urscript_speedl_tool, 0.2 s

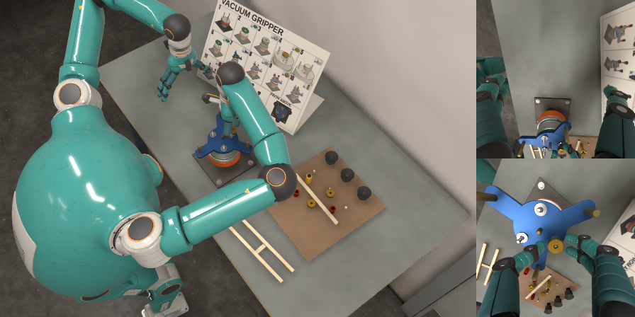R -24 1133 775, 0 100 0, 24 0 97, 29, tips 0 -24 146, 12 22 146, -12 23 146. L -168 1120 931, -1 100 0, 82 1 57, 126, tips 0 84 140, 12 -83 141, -12 -83 141. Base. Camera 1284, 0 86 51, 100 0 0

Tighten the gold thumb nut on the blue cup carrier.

speedl(in_tool([-0.001, 0.000, 0.005, 0.00, 0.00, 0.00]), a=5) # right
rq_move(195) # right
set_thumb([0.000, 0.000, 0.000]) # right
set_index([0.000, 0.000, 0.000]) # right
set_middle([0.000, 0.000, 0.000]) # right
speedl(in_tool([0.000, 0.000, 0.000, 0.00, 0.00, 0.00]), a=5) # left
rq_move(0) # left
set_thumb([0.000, 0.000, 0.000]) # left
set_index([0.000, 0.000, 0.000]) # left
set_middle([0.000, 0.000, 0.000]) # left
set_base([0.000, 0.000, 0.00])
